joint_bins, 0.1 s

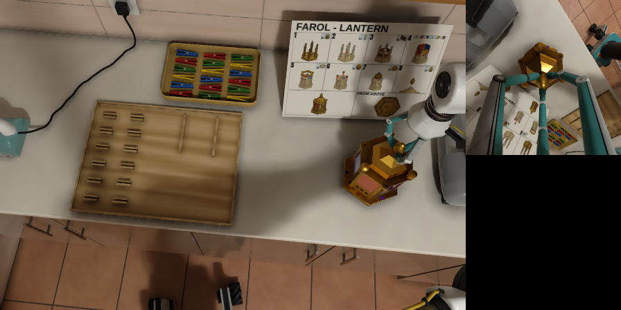R joints 73 86 -56 77 -94 107 77, 420 -613 1128, -1 2 -100, -6 100 2, 17, tips 0 -16 198, 12 5 198, -15 6 198. Torso joints 438. Base. Camera 124 -166 2041, 36 -6 -93, -17 -99 0

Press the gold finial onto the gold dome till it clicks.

128 128 128 128 128 127 127 3 128 128 128 128 128 128 128 128 128 128 128 128 128
